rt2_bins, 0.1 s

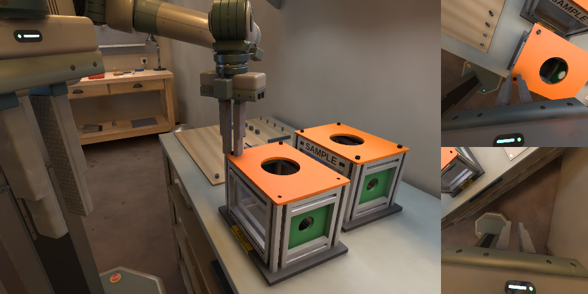R 466 -281 273, 0 0 -100, 0 -100 0, 20. L 527 81 186, 0 0 -100, 97 -25 0, 17. Base. Camera 671 -416 422, -30 86 -41, 95 32 -3

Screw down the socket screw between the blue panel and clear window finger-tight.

0 128 128 128 128 128 128 216 128 128 128 128 128 96 255 128 128 128
